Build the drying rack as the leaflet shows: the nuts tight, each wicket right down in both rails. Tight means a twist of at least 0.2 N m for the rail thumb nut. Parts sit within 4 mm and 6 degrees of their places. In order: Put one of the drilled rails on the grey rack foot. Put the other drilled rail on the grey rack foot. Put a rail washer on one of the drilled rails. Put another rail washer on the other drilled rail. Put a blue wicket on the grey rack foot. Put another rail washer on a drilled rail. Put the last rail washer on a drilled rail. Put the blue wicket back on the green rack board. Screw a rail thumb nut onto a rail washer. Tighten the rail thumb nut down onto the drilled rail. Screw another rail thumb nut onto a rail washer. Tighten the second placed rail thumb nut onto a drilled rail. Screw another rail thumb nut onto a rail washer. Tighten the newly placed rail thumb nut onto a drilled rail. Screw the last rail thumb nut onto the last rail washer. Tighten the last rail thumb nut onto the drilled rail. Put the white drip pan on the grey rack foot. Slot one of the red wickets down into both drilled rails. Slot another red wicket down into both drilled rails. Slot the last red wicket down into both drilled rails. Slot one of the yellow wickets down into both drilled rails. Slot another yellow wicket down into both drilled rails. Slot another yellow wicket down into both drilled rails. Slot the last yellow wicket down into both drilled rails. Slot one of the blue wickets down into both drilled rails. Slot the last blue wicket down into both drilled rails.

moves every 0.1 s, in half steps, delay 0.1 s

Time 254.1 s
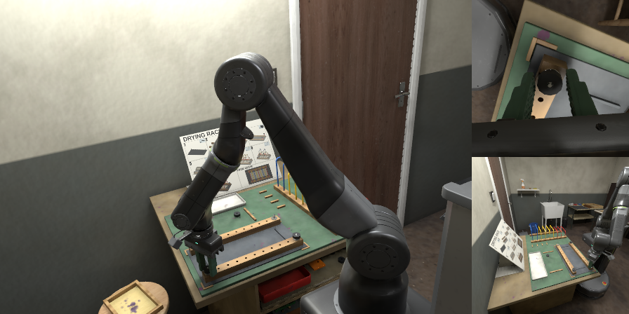C522 R461665440501600500416500555033e501527413

R502498500498394500500
R502498500500394500500
R502500500500394500500
R502500498500392500500
R502498498500392500500
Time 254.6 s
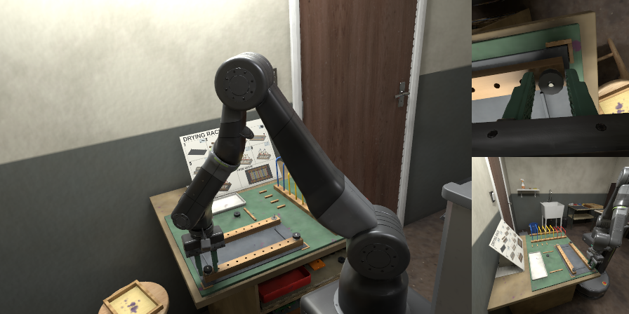C522 R461665440500600500406500467033e501527413

R502498500500394500500
R502498500500394500500
R502500500500394500500
R502500500500394502500
R502498500500394502500
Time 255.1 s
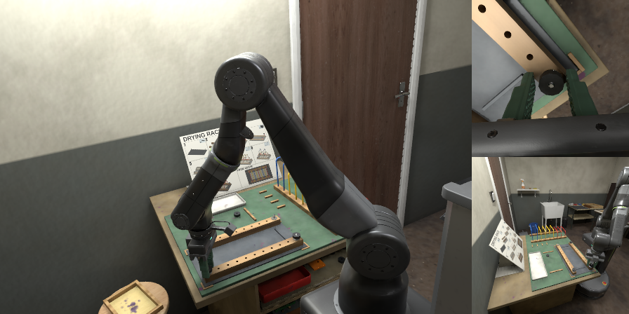C522 R462665440500600500490500401033e501527413

R502498500500394500500
R502498500500394500500
R502498500500394500467
R502498500502392500500
R502500500500400502500
